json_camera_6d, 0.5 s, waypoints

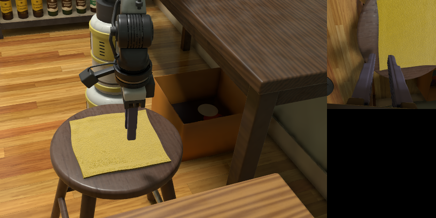R -69 41 830, -8 71 70, -20 -70 69, 21. Camera 1137, 7 -80 -60
{"arm": {"position": [-0.069, 0.041, 0.830], "rotation": [-0.976, 0.082, -0.200, -0.200, -0.695, 0.690], "gripper": 0.021}}

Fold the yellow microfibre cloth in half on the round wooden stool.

{"arm": {"position": [-0.075, 0.098, 0.873], "rotation": [-0.945, 0.163, -0.284, -0.315, -0.694, 0.647], "gripper": 0.021}}
